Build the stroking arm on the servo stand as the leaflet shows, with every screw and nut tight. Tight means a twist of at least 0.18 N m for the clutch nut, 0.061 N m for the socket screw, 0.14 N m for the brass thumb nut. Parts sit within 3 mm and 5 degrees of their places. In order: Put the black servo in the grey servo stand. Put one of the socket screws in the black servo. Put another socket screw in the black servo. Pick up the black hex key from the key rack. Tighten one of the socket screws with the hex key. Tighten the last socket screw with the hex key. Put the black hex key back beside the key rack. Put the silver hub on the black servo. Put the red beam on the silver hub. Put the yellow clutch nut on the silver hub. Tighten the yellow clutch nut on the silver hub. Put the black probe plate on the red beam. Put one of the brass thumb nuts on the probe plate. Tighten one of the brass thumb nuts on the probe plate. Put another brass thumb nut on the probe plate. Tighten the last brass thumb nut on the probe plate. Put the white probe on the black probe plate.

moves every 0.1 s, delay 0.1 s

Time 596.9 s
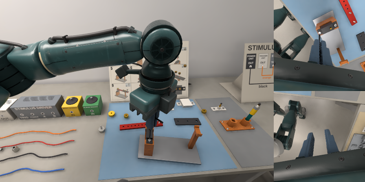C537 R597561276500600500592500538026e632539219 L510574305499600499570501571004e438537307 E494537

Le511533503
hold
hold
hold
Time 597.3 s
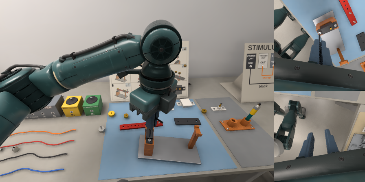C537 R597561276500600500593500538026e632539219 L510574305499600499570501571004e441545307 E494537

L501503500500487500500e496489500
Re500499500 L501507500501477500500e491476498
L500508500501482500500e490477498
L500507500e496491499
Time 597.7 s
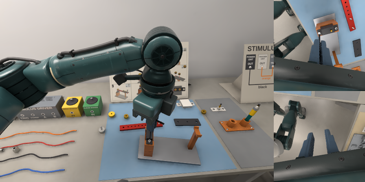C537 R596561276500600500592500538026e632538218 L510576306498600501554500584004e439540307 E494537

Le499497500
hold
hold
hold
L499501500e498496499
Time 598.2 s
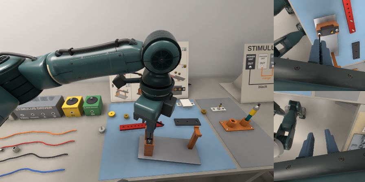C537 R597562276500600500592500538026e631539218 L510578305499600500552501585004e438538307 E494537

L499503500e498494499
L500505500e498493499
L500505500e498493499
L500504500
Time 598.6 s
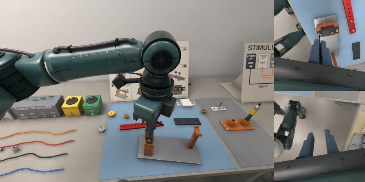C537 R597561276500600500592500538026e632539219 L510579305499600500553501585004e437535306 E494537

hold
hold
L500502500500522500500
L500502500500545500500
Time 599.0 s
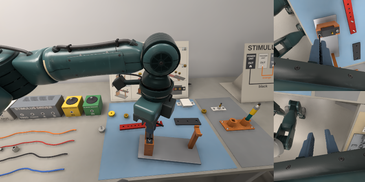C537 R597561276500600500593500538026e632539219 L510579305499600500555500583004e437535306 E494537

L500502500500555500500
L500502500499556500500
L500502500499556500500
L500502500500556500500e500500500
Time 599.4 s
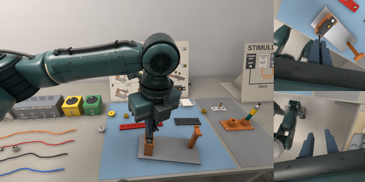C537 R597561276500600500592500538026e632539219 L510579305499600500598501520004e437538307 E494537

L500502500500556500500e499491499
L500502500500556500500
L500502500500556500500
L500502501500556500500e500503500
